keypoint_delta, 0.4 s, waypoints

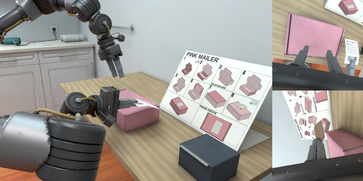R -10 291 688, 82 15 55, -13 99 -8, 0. L -76 236 861, 31 95 -2, 54 -19 -82, 49. Base. Camera 425, 0 34 94, 100 0 0

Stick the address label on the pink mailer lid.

R467500562505504490505504490 L521506484503503522502492524 B500500500
